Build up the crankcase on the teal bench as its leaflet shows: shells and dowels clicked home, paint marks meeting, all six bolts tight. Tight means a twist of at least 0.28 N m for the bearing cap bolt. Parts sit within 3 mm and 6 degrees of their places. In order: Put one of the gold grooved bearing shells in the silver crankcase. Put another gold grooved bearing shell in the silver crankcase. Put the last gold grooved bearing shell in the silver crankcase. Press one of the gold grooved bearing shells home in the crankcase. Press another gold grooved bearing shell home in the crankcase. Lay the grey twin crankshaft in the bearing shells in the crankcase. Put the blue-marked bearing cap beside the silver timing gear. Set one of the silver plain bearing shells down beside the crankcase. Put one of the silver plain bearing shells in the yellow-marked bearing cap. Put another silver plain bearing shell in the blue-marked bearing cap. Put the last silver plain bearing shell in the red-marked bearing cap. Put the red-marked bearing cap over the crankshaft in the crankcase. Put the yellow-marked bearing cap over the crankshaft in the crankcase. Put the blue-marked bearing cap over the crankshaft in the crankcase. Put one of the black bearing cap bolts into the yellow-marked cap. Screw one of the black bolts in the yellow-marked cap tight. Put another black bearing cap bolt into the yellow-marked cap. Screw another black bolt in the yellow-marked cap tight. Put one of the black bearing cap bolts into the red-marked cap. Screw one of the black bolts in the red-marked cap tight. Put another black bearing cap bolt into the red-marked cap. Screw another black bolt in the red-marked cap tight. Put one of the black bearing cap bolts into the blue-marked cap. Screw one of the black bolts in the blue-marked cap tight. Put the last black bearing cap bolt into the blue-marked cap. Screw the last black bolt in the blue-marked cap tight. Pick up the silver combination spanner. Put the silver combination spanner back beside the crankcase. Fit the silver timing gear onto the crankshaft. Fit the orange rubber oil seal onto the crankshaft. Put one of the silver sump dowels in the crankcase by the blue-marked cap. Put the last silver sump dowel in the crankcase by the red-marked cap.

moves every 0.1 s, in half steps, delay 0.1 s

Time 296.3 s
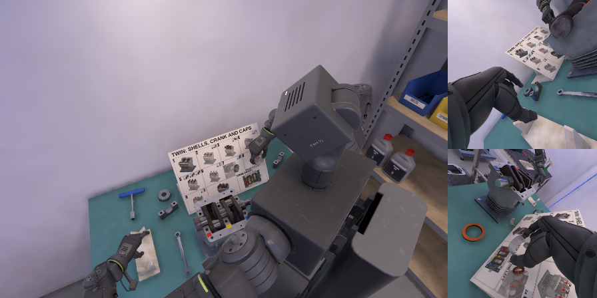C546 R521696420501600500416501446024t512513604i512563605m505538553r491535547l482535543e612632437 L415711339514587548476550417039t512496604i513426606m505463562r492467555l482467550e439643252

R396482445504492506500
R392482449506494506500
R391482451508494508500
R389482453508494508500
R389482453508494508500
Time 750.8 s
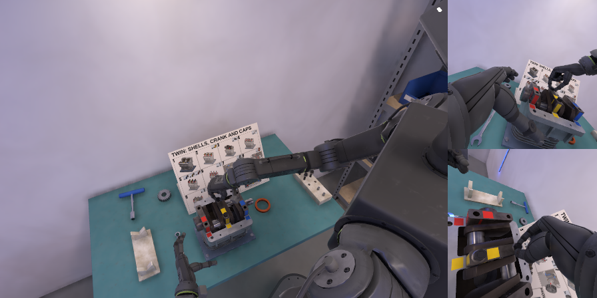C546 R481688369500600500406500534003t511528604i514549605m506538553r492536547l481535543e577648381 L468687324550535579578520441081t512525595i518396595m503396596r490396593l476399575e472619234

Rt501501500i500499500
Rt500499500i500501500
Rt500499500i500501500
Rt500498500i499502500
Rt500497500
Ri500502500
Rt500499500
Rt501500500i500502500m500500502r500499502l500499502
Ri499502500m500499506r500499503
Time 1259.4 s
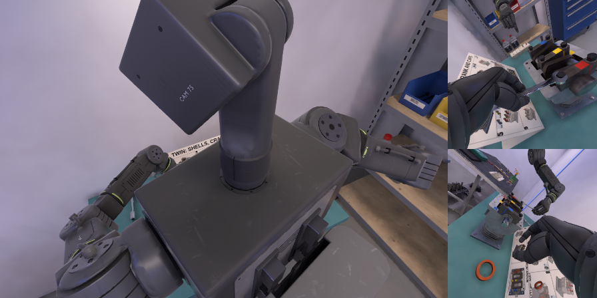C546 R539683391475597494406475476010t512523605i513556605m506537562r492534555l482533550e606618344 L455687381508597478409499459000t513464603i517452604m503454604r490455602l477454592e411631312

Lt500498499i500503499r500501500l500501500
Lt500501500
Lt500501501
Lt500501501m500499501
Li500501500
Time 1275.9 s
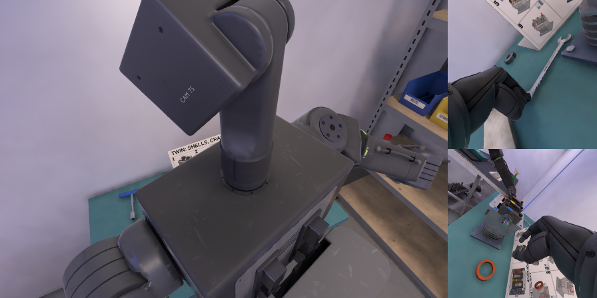C546 R539683391475597494406475476010t512523605i513556605m506537562r492534555l482533550e606618345 L427739353498599510521511403000t518463568i514460605m505463562r492466556l481468550e451661265

L500472500494484498500e532502499
L500474498490478496500e538502505
L498478498488474496500e534502509
L498480498488476496500e526502509
L498486498490480498500e516500508
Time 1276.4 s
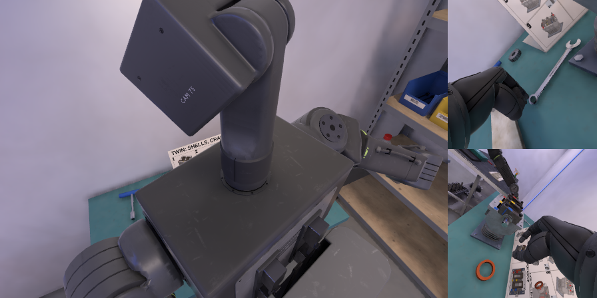C546 R539683391475597494406475476010t512523605i513556605m506537562r492534555l482533550e606618344 L427734353500600504533504406000t518463568i514460605m505463562r492466556l481468550e457661265

L498488500492486498500
L498494498496492500500
hold
L500498498500498500500
hold
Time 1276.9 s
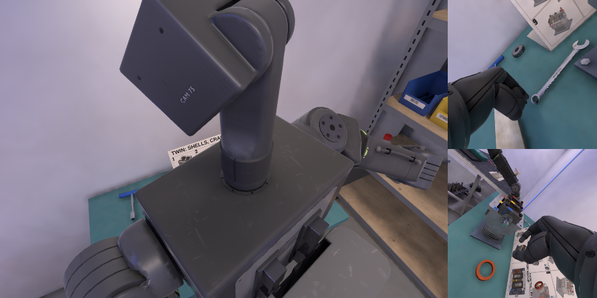C546 R539683391475597494406475476010t512523605i513556605m506537562r492534555l482533550e606618344 L427732353500600500540500408000t518463568i514460605m505463562r492466556l481468550e459661266

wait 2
Lt500500502i500498501m500500501
Lt499502515i499487503m500499509r500501504l500500501
Lt497516531i500469503m499489528r499498522l501502512
Lt496535533i502461500m498463539r498476542l499491533
Lt496543520i503465497m499452531r497452540l496463539
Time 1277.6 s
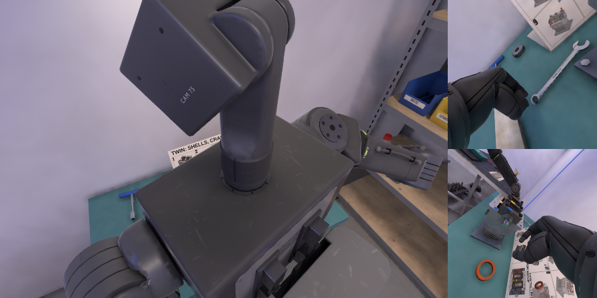C546 R539683391475597494406475476010t512523605i513556605m506537562r492534555l482533550e606618344 L427732353500600500541500409000t516466584i514447608m505462574r492468563l482469553e459661266

Lt498529506i503478496m500459513r499452523l494448524
Lt499516499i502488497m500483502r500466504l496455503
Li501494498m500492500l499480495
Lt500504499r500493498l500491496
hold
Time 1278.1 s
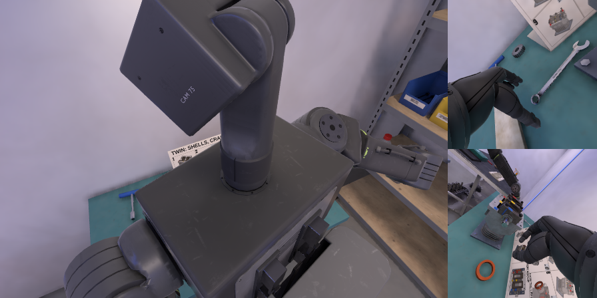C546 R539683391475597494406475476010t512523605i513556605m506537562r492534555l482533550e606618344 L427732353500600500541500409081t512509604i517413605m503413605r490413603l476416588e459661266

Ll500497498
Lt500501500r500499500
hold
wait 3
L500502500500498500500t500495502i500505501m500505500r500506500l500505503e494500500
L502506500500494500500t500489502i500511501m500510500r500511500l500510504
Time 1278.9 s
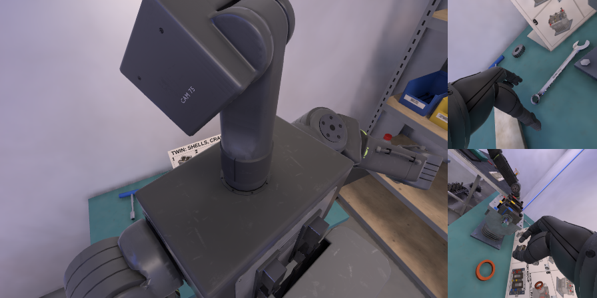C546 R539683391475597494406475476010t512523605i513556605m506537562r492534555l482533550e606618344 L427732353500600500541500409081t512511603i517412605m503411606r490410602l477414587e459661266

L502510502500490500500t500488501i500510500m500511500r500512500l500511504e502500506
L504514502500486500500t500488500i501506499m500511500r500512500l500512502
L502516502500484500500t500491499i501507499m500511500r500512500l499504500e510500514
L504516502500482500500t500490500i500510500m500512500r500512500
L502516502500484500500t500499500i499500500m500501500r500504500e510500516
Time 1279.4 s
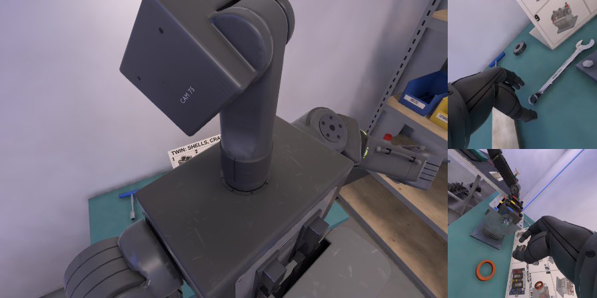C546 R539683391475597494406475476010t512523605i513556605m506537562r492534555l482533550e606618344 L428734354500600500547500412056t513494605i518426606m503426606r490427602l477431593e461661268

L504518502500486500500t500493500i500502500m500501500r500503500l500503500
L502518500500490500500t500499500i500503500m500503500r500502500l500502500e500500510
L502516500500492500500t500496500i500504500m500505500l500503500
L500514500t500497500i500505500m500505500e488500504
L500514500t500494499i500502499m500501499
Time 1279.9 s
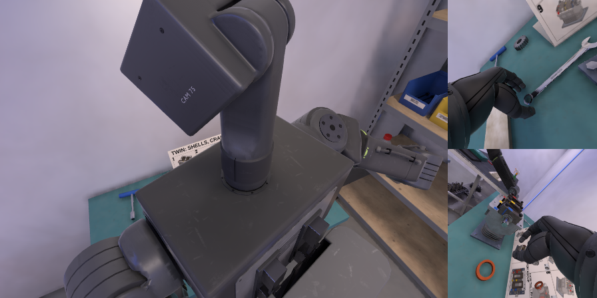C546 R539683391475597494406475476010t512523605i513556605m506537562r492534555l482533550e606618344 L429738354500600500555500417042t513488605i517433606m503433606r490435602l477432592e462661271

Lt500499500i500502500m500501500e480502499
L498508498
Lt500501500m500501500
hold
hold
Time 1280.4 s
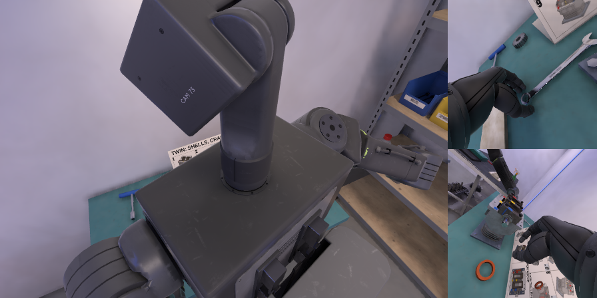C546 R539683391475597494406475476010t512523605i513556605m506537562r492534555l482533550e606618344 L429740354500600500556500417037t513485605i517436606m503435606r490435602l476433592e459662271

hold
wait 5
Lt500495500i500506500m500505500r500505500l500505500e492500496
hold
Li500506500m500505500r500505500l500505500
Lt500496500i500507500m500505500r500505500l501505500
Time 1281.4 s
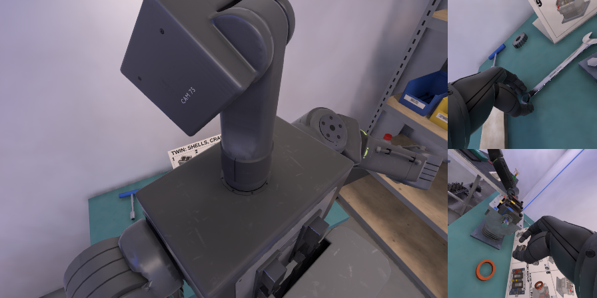C546 R539683391475597494406475476010t512523605i513556605m506537562r492534555l482533550e606618344 L429740354500600500556500417028t513481604i517441606m503440605r490439602l476438592e458662271

L498498496i500506500m500505500r500505500l501505500
Lt500496500i500507500m500505500r500505500l500505500
Lt500496500i500507499m500505500r500505500l500505500
L500500498t500501500i500502499m500505500r500505500l500505500
Lm500505500r500505500l500506500
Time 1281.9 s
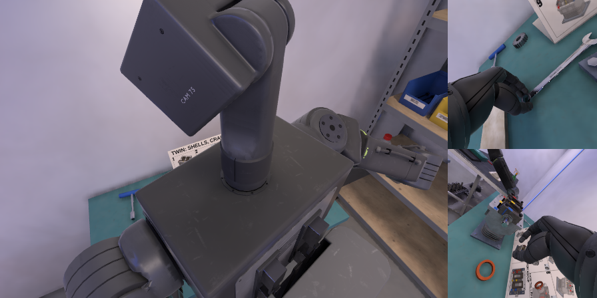C546 R539683391475597494406475476010t512523605i513556605m506537562r492534555l482533550e606618344 L428740354500600500556500417019t513479605i518447606m503447605r490446602l477444592e458662270

Lt500495499i500504499m500500499r500507500l500507500
Lt501488498i500507499m500500499
Lt501489498i500506499
Lt501490497m500502499
Lt500490498i499507498m500504499
Lt500489497
hold
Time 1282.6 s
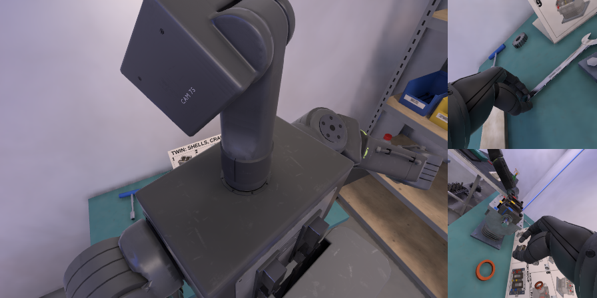C546 R539683391475597494406475476010t512523605i513556605m506537562r492534555l482533550e606618344 L429740354500600500556500417016t513477604i518449606m503447605r490455602l477453592e458662270

hold
L494496496502502500500e486500492
L490492494e476500487
L482484493e461498479
L478480491500504500500e451496475
L470482487t501491498i500507498m501504499r500501500l500501500e443494476
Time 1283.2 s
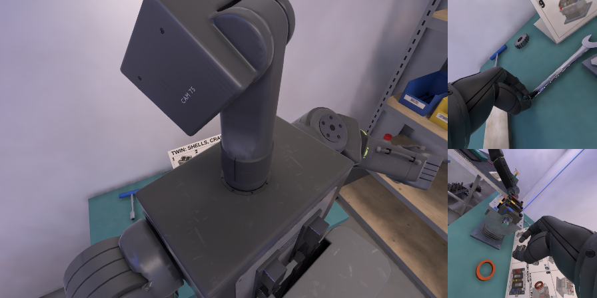C546 R539683391475597494406475476010t512523605i513556605m506537562r492534555l482533550e606618344 L427738353500600501555500417007t513471603i517453605m503450605r490455602l477453592e455662268

L465488483500504500500t501494498i500505498r500502500l500502500
L500500498500500500500t501494498m500503499r500502500e500500500
Lt501494498i500504498r500502500l500502500
Li500504499
Li500505499m500501500r500501500
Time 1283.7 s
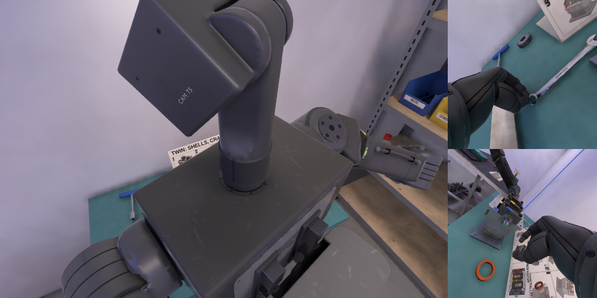C546 R539683391475597494406475476010t512523605i513556605m506537562r492534555l482533550e606618344 L425737353500600500554500416000t513465601i518457604m503454604r490457602l477455592e450661266

Lm500501500
L498500498t499507503i500497501m500497502
Lt499503503i500501501m500502502
Lt500501502m500503501
Lt500497501m500505500
